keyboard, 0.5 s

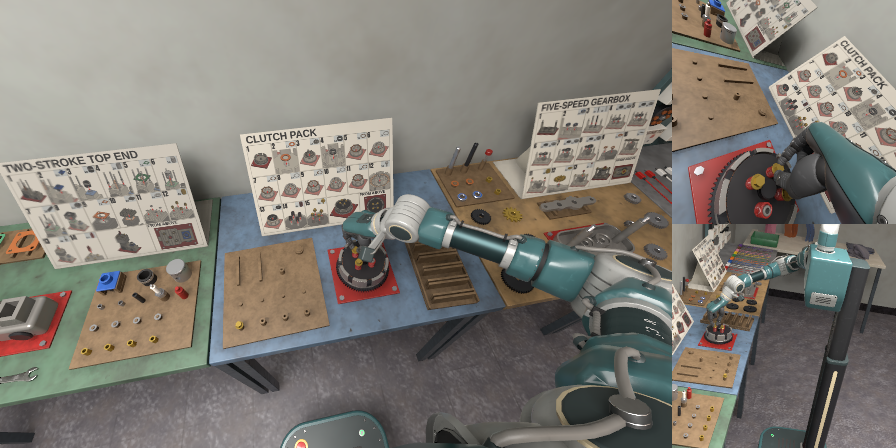R 49 626 395, 0 100 0, -75 0 66, 0, tips 13 36 124, 16 57 125, 7 45 63, -10 43 56, -22 42 51. Base. Head -11 53. Camera 1528, 0 80 60, 100 0 0

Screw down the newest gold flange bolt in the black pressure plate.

> f1 q39 x1 thumb -1 -3 1 index -1 3 1
